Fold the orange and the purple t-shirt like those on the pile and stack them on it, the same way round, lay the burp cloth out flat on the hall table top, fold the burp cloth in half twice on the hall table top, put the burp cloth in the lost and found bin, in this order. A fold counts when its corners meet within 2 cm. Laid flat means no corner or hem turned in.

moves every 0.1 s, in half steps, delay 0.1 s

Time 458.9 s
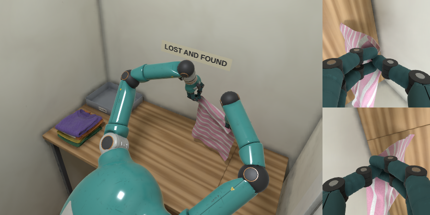C540 R584699461537585538440553440000t500499641i512499642m488507646e570671372 L543688500536585538560447560000t500504642i512494644m488494644e455671505

B488525564
B486527569
B487526568
B488524563
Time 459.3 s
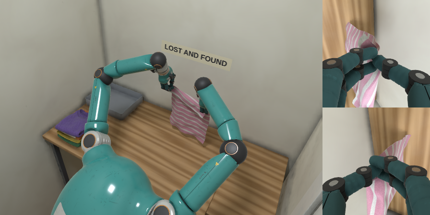C540 R553699491529585544453553429000t500499641i512499642m488507646e557671401 L505688521528585545546447571000t500504642i512494644m488494645e418671507

B490520555
B492516543
B495511528
B498505513
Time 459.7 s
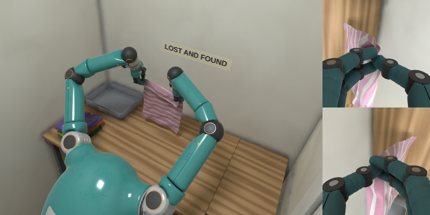C540 R526699509522585548465553423000t500499641i512499642m488507646e546671418 L474688531522585548535447577000t500503642i512494644m488494645e393671505

Rm500477488
hold
hold
hold
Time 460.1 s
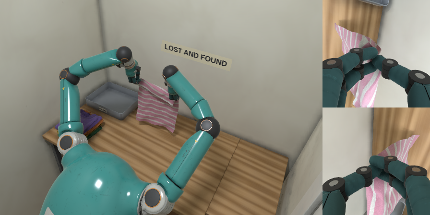C540 R524699510521585548466553422000t500499641i512499642m488507646e546671419 L473688531521585549534447578000t500503642i512494644m488494645e393671504

hold
hold
hold
hold
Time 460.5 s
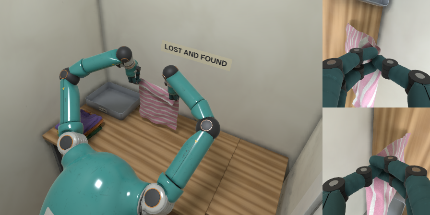C540 R524699510521585548466553422000t500499641i512499642m488507646e546671419 L472688531521585549534447578000t500503642i512494644m488494645e392671504

L500500500
hold
hold
hold
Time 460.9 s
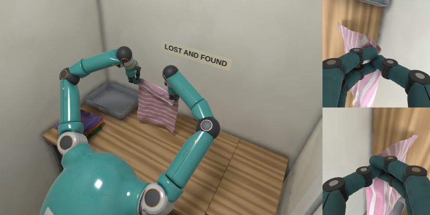C540 R524699510521585548466553422000t500499641i512499642m488507646e546671419 L472688531521585549534447578000t500503642i512494644m488494645e392671504

hold
hold
hold
hold
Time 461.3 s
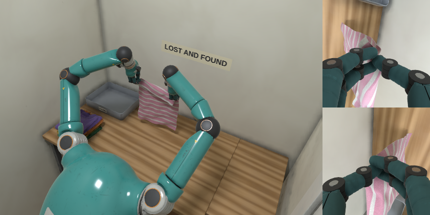C540 R524699510521585548466553422000t500499641i512499642m488507646e546671419 L472688531521585549534447578000t500503642i512494644m488494645e392671504

hold
hold
hold
hold
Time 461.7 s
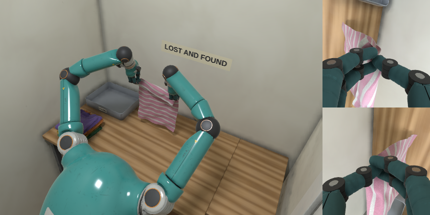C540 R524699510521585548466553422000t500499641i512499642m488507646e546671419 L472688531521585549534447578000t500503642i512494644m488494645e392671504

hold
hold
hold
hold
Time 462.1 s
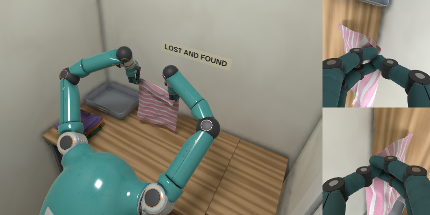C540 R524699510521585548466553422000t500499641i512499642m488507646e546671419 L472688531521585549534447578000t500503642i512494644m488494645e392671504

hold
hold
hold
hold
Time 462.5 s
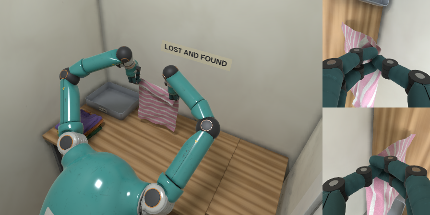C540 R524699510521585548466553422000t500499641i512499642m488507646e546671419 L472688531521585549534447578000t500503642i512494644m488494645e392671504

R508500502 L507500504
R516500504500502500500 L517502506500502500500
R524500504 L528502511
R530500505500504500500 L536500513500504500500
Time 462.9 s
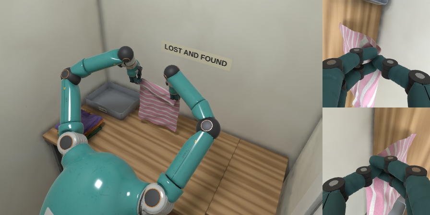C540 R526699510521585548465553423000t500499641i512499642m488507646e546671419 L475688532521585548535447578000t500503642i512494644m488494645e394671505

R535500506500506500500 L542500514500506500500
R540502505498506500500 L547500518498506500500
R543504502498506501500 L549500518498506500500
R543506500500506502500 L549502518500506500500
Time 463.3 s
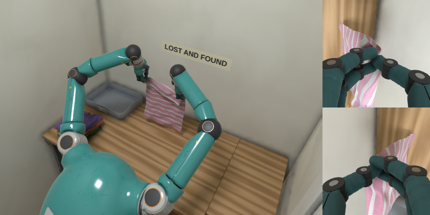C540 R535699511523586546461552424000t500499641i512499642m488507646e548673418 L486688536523586546538448577000t500503642i512494644m488494645e405671505

R542506498500508500500 L548504514500506500500
R541506493498510500500 L549506510500508502500
R540512489498512501500 L546512505498512501500
R539520485496512501500e513502487 L540522497496514501500
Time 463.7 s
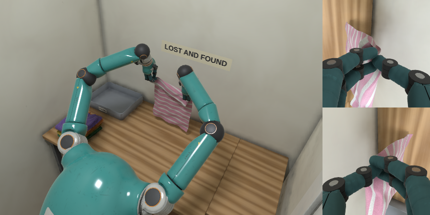C540 R545701510526586544455551426000t500499641i512499642m488507646e551675417 L497690538525587543544450574000t500503642i512494644m488494645e414671505

R523532481493510502500 L523532489495510503500
R504538476493506504500 L508540483493506504500
R492544473491504504500 L497542479493504504500
R488540472490504506500 L489542477493504504500
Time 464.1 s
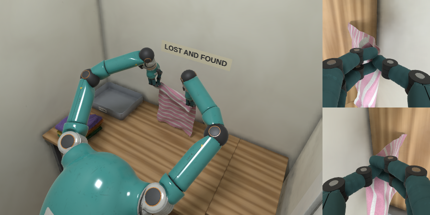C540 R547709504526589537450545426000t500499641i512499642m488507646e555677414 L500698535525589538550455574000t500503642i512494644m488494645e415674507

R485538470492502506500 L486540474493502504500
R483534467493500504500 L482536471491500504500e483504504
R485530468493500504500 L483534467490500506500
R485528470492500506500e512502486 L482530465493500504500
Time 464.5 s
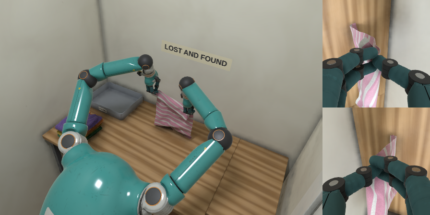C540 R543717497523592532448539424000t500499641i512499642m488507646e558679411 L496706528522592532552461576000t500503642i512494644m488494645e411676508

R485528470492500506500 L479530466493500504500
R482530471491500504500 L477532468490500506500
R480532473490500506500 L477534468490500508500
R479530474490500508500 L477534468490500506500
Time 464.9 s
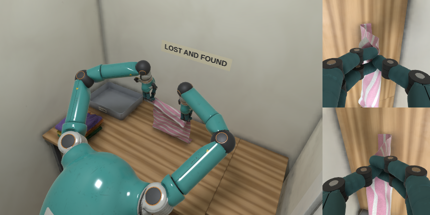C540 R539724491518595526447532422000t500499641i512499642m488507646e560680409 L491714521518595527553468578000t500503642i512494644m488494644e408677509

R480528473490500506500 L479534468490500506500
R478528472490500506500 L479536466490500508500
R480528473490500508500 L479536466490500508500
R481528475490500508500 L476534470490500506500
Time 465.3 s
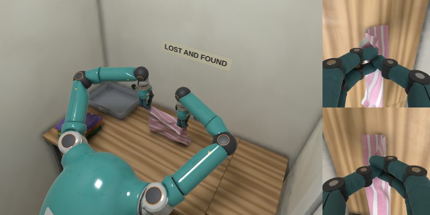C540 R534730485513597519445524420000t500499641i512499642m488507646e562683408 L486722513513597520555476580000t500503642i512494644m488494644e405680511

R481526475490500506500e503502497 L476534470488500505500
R480526473488500507500 L478536470488500507500
R481524475488500507500 L480534471490500508500
R481526475488500507500 L478534470488500507500
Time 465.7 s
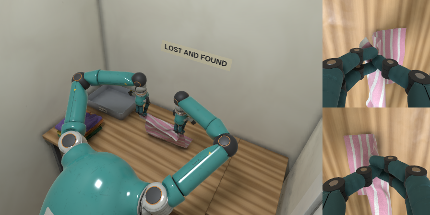C540 R530736479508599512444514418000t500499641i512499642m488507646e563684408 L481729507508599513556485582000t500503642i512494644m488494644e403682512

R481524475488500507500 L475532469487500509500
R483524477488500507500 L475530469487502509500e489504502
R483526475487500509500i500486492 L475532467488500507500
R483526475487500509500 L477534466488500507500
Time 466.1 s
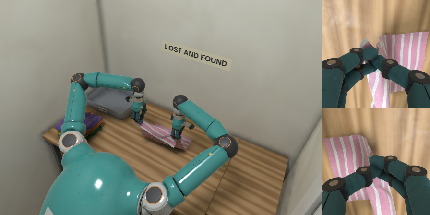C540 R526741474503600504444505417000t500499641i512499642m488507646e564686409 L476736500503600504557495582000t500503642i512494644m488495644e401683512

R483524475488502507500 L477536466487500509500
R483524475488500507500 L479534466487500509500
R484526473487500509500e504508499 L479534468487500509500
R484524473487500509500 L479534468486500509500
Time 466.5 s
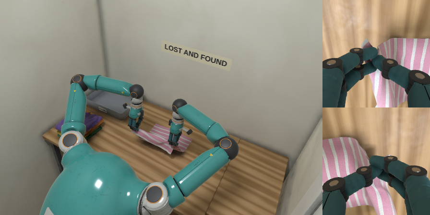C540 R522747467496600493444492418000t500499641i512499642m488506646e565689409 L470744492495600494556507582000t500503642i512494644m488495644e400687514

R481524475487500509500 L479532468486500509500
R479526474486500509500 L477530468487500509500
R483522477488500507500 L478528472488500507500
R486516480490500506500t500516489i500485492m500489494 L481526477488500505500
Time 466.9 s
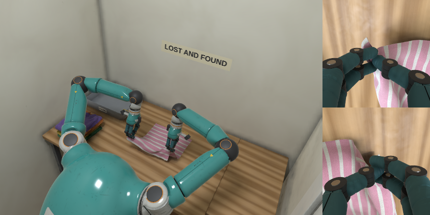C540 R517752462490598484444481419000t500503639i512499642m488495641e566692410 L465751485489598485555519581000t500503642i512494644m488495644e399690515

R489512485493500504500 L486518482493500504500
R495510488495500505500t500517489 L490512489495500505500
R498506493 L495506495
hold
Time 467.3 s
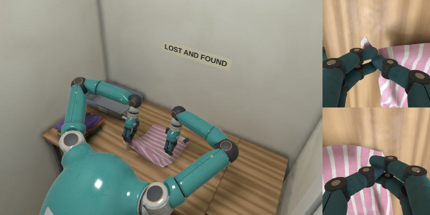C540 R516754459486597480445476420000t500503640i512499643m488495641e567694410 L463754482486597480555524580000t500503642i512494644m488495644e399692516

Rt500517488m500489493
Ri500484491
hold
hold
hold
R502500500 L502500500
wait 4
Rt500513492i500488494m500492496 L497510497500500498500
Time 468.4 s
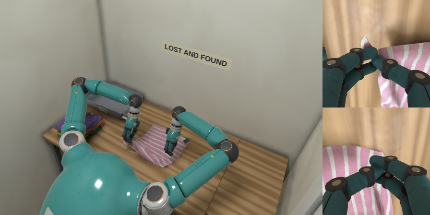C540 R516754459486597480445476420000t500503640i512499643m488495641e567694410 L463754482486597480555524580000t500503642i512494644m488495644e400692516

R500498502500500498500t500514491i500487494m500491495 L493520494502500499500
R501498504503500497500t500508495i500492497m500497498 L490530489505500497500e494502501
R504498509505500497500t500496501i500502501m500506502 L491538487508500494500e492502500
R508496516505500497500t500482505i500515503m500519505 L488544489512500493500t500485491i500513494m500513494
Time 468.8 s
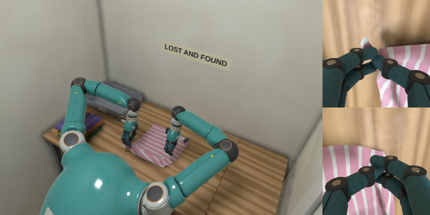C540 R516754460488598482445478420000t500501641i512501644m488497642e566693410 L461760480489598484555519581000t500503642i512494644m488495644e398692516

R515494524507500496500t500488505i500509503m500513505 L490544489513500491500t500500499i500501499m500500499
R516496528508500494500t500480505i500516503m500520504e495494505 L494530492510500492500t500517503i500487502m500486502
R515498530507500496500t500486505i500506501m500514504e492492508 L499514498510500492500t500512503i500492502m500491502
R517498531507500496500t500479505i500511500m500521504 L503492505510500492500t500519503i500485502m500484502
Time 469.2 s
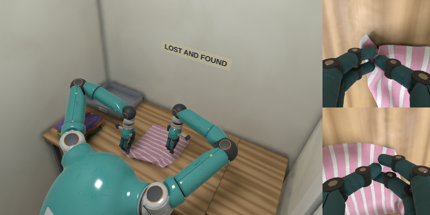C540 R520753466492599487444484419005t500489644i512514647m488509645e565692411 L460767479495600493556509582011t500514644i512486646m488486646e397694516

R517498531510500494500t500485502i500511500m500517502 L508470510510500494500t500511501m500490501
R516500528508500494500m500512501 L512456517507500496500
R516500528507500496500t500498500i500503500m500504500 L517450525505500497500
R519500531507500496500t500498500i500502500m500502500 L522460536505500497500
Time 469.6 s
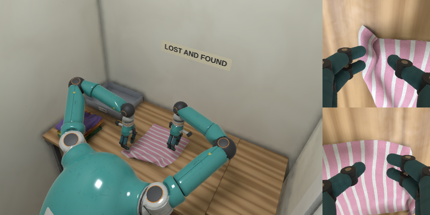C540 R524753473496600492444491418031t500475646i512523647m488523647e564693413 L463758483499600498557502582031t500525645i512477647m488477647e396690515

R522502536505500497500t500499500 L529474544
R522502536505502497500t500499500i500501500 L531482551502498499500e511494498
R519502531505502497500 L532488555t500499500
R518504529505500497500e491498512 L534492554
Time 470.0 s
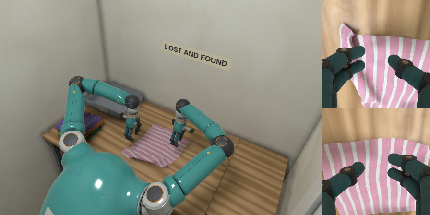C540 R528753480498600496443495418033t500475646i512524647m488524647e563694416 L470754493500600500556500583032t500525645i512476647m488476647e397690515

R516506528t500501500i500499500m500499500 L537494552
R516504527503502497500 L537494552
R517504525505502497500t500502500 L537494552i500501500m500501500
R516504527t500501500i500499500 L535494550500498500500
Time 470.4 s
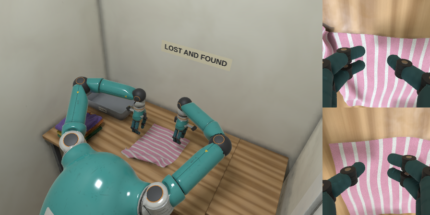C540 R532754486499600498442498418031t500476646i512524647m488523647e561694418 L478752505500600500556500583031t500524645i512477647m488476647e403691516

R515506530502500499500t500501500 L534496547
R517506533502502499500i500499500m500499500 L533500551502498500500t500496499i500503499m500503499
R519508533t500501500i500500501 L534504554t500498500i500501500m500502500e531502499
R519508531t500504499i500498500m500497500 L535510552500498498500t500497499i500504499m500504499
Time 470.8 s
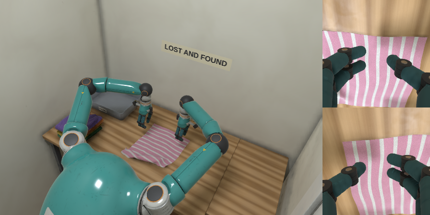C540 R536756493500600500441500419029t500477646i512523647m488523647e559697422 L485752516499600500555501584027t500522645i512479646m488479646e410693516

R518510529t500501500i500499500m500499500 L536516548500496498500t500500501i500501500m500501500
R518512527i500498500m500499500 L535522550t500498500i500502500m500502500
R516512527500502500500t500501500i500499500e486508517 L535522550502498500500t500500501i500500501m500500501
R515512522t500501500i500498500m500499500e486504515 L531522542
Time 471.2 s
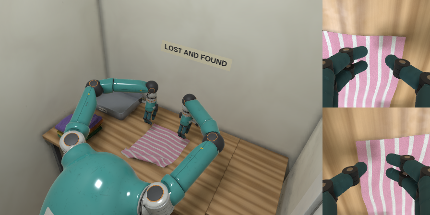C540 R540758499500600500441500419026t500478646i512521647m488521647e556699427 L493756527500600500553501585024t500521645i512480647m488480647e419696516

R514510520i500499500 L525520535
R511508515 L519514525
R508506510 L514506518500498498500
L508504510
